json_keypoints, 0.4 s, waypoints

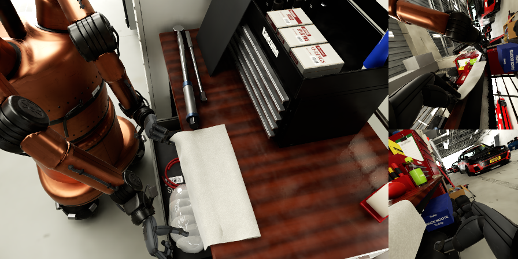R 724 -210 641, 88 32 -34, 32 -95 -6, 44, tips 13 0 104, 13 78 105, 5 36 62, -8 34 55. L 540 18 697, 96 12 -24, -26 69 -67, 0, tips 6 -40 103, 15 -41 105, 5 -38 53, -8 -37 47. Camera 854 -364 1417, -32 51 -80, 84 54 1
{"right": {"points": [618.1, -248.9, 681.8, 713.8, -179.9, 642.8, 734.5, -240.8, 639.1], "thumb": [12.6, 0.1, 104.2], "index": [12.6, 78.1, 105.1], "middle": [5.5, 36.2, 62.4], "ring": [-8.2, 33.9, 55.4]}, "left": {"points": [424.3, 3.1, 726.1, 537.2, 24.7, 690.2, 542.3, 10.9, 703.6], "thumb": [6.0, -39.6, 102.9], "index": [14.7, -40.9, 104.8], "middle": [5.3, -37.7, 53.2], "ring": [-8.4, -36.5, 46.6]}}

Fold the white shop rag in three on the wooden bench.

{"right": {"points": [618.6, -249.4, 682.8, 713.3, -179.7, 642.5, 734.7, -240.4, 639.5], "thumb": [12.6, 0.2, 104.2], "index": [12.7, 79.0, 104.9], "middle": [5.5, 36.1, 62.4], "ring": [-8.3, 34.4, 54.7]}, "left": {"points": [424.4, -2.0, 749.0, 533.1, 18.9, 701.5, 540.4, 9.2, 718.4], "thumb": [14.0, -49.7, 99.8], "index": [17.0, -29.7, 100.1], "middle": [5.3, -37.5, 52.8], "ring": [-8.4, -36.5, 46.5]}}
